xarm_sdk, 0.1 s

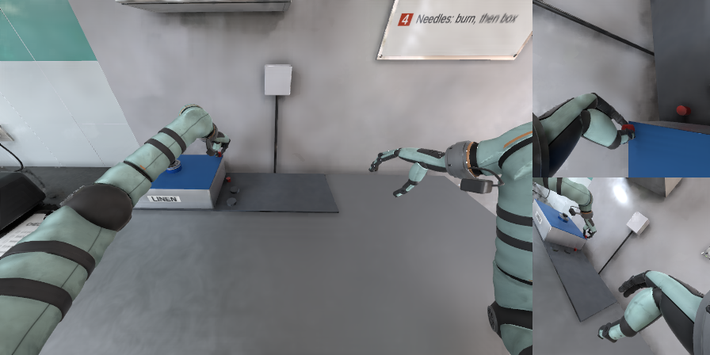R 515 -270 188, 20 26 -94, 86 41 30, 62, tips 13 2 105, 18 77 105, 3 77 105. L 765 194 112, 27 34 -90, -78 63 1, 2, tips 15 -29 104, 13 -50 105, 6 -38 53. Base. Head 1 27. Camera 181 1 446, 79 2 -61, 2 -100 -1
right.set_servo_cartesian([514.8, -269.7, 187.5, 162.6, -8.2, 117.9])
right.set_gripper_position(651)
right.move_thumb(12.7, 2.3, 104.5)
right.move_index(17.7, 76.7, 105.3)
right.move_middle(3.4, 76.6, 105.3)
left.set_servo_cartesian([764.7, 194.4, 112.4, 179.7, 25.7, -129.3])
left.set_gripper_position(22)
left.move_thumb(14.9, -29.0, 104.2)
left.move_index(13.1, -49.7, 105.4)
left.move_middle(5.8, -37.6, 52.6)
base.move(0.0, 0.0, 0.0)
head.move(1.4, 27.1)

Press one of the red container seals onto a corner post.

right.set_servo_cartesian([514.5, -269.8, 187.4, 162.6, -8.2, 117.8])
right.set_gripper_position(655)
right.move_middle(3.6, 77.2, 105.3)
left.set_servo_cartesian([764.1, 194.6, 113.5, 179.7, 25.7, -129.3])
left.set_gripper_position(0)
left.move_thumb(15.0, -28.0, 104.2)
left.move_index(13.1, -48.7, 105.4)
left.move_middle(5.8, -37.1, 53.3)
head.move(1.5, 27.2)
